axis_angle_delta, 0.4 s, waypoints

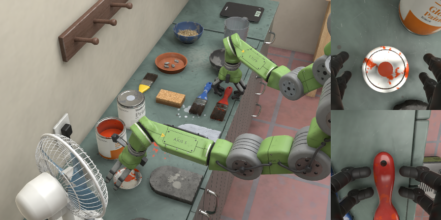R 456 -418 -2, 0 0 -100, -100 1 0, 40, tips 19 -29 131, 18 27 130, -18 27 131, -18 -28 131. L 668 151 39, 37 -8 -93, -21 -98 0, 121, tips 18 69 147, 18 -68 147, -18 -69 147, -18 68 147. Camera 197 976 1133, 28 -70 -66, -93 -36 0

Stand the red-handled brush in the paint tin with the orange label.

right position: -0.1 0.0 0.0; rotation: 0.06 -0.51 0.86 0.7; gripper: 2.8; thumb: 0.0 0.4 0.0; index: 0.0 -0.8 0.0; middle: 0.0 -0.8 0.0; ring: 0.0 0.8 0.0
left position: -3.9 0.6 6.0; rotation: -0.16 0.91 -0.37 0.1; gripper: 12.1; thumb: 0.0 -0.1 0.0; index: 0.0 0.0 0.0; middle: 0.0 0.1 0.0; ring: 0.0 0.0 0.0
